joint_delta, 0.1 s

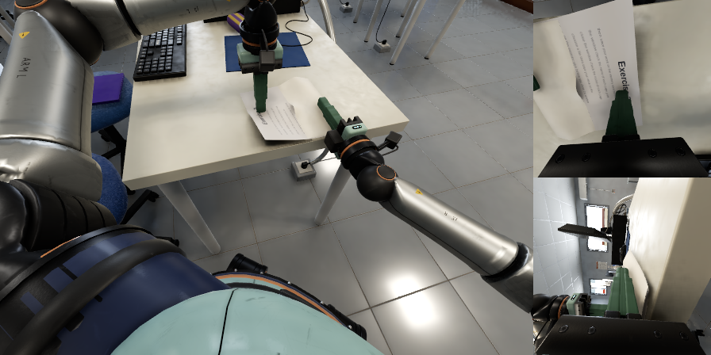R joints 60 19 -82 99 -26 -32 -3, 536 128 764, 70 72 1, 0 1 -100, 0. L joints 104 49 -95 94 -81 96 -91, 468 257 753, 1 1 -100, -70 72 0, 0. Torso joints 76. Camera 101 35 1084, 49 27 -83, 49 -87 0

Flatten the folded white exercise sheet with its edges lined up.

R501501503488498518504500 L497499497500498497500501
